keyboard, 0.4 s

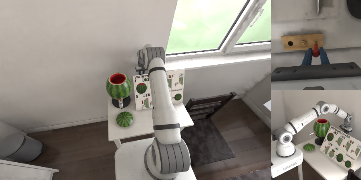R 57 709 776, 0 100 0, -98 0 -18, 21. Base. Head -10 50. Camera 837, 0 77 64, 100 0 0

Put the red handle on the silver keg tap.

> r5 x21
